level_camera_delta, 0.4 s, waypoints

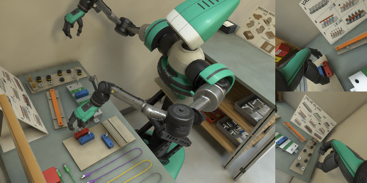R -230 678 1099, 0 100 -1, -81 -1 -59, 30, tips 15 24 124, 24 69 125, 6 69 125, -10 40 66, -21 39 59. L -114 859 660, -1 100 1, 82 0 57, 79, tips 15 1 124, 24 -94 125, 6 -94 125, -10 -40 66, -21 -39 59. Base. Camera 1801, 11 68 72, 99 -16 0

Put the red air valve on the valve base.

R500500500500500500501t500500500i500500499m500500500r500500500l500500500 L501502489498491500499t500499500i500501500m500500500r500500500l500500500 B500500500
